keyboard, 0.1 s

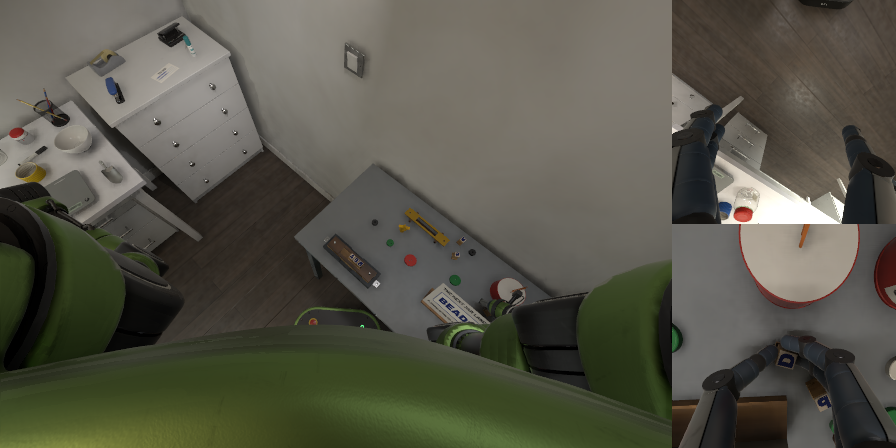R 552 992 87, 23 97 13, 78 -10 -62, 8, tips 0 -15 145, 12 5 145, -12 16 147. L -721 767 216, 0 100 0, -8 0 -100, 126, tips 0 75 145, 12 -74 147, -12 -74 147. Base. Camera 1029, 0 92 39, 100 0 0

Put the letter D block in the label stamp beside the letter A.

R> a7 r9 w7 q1 x8
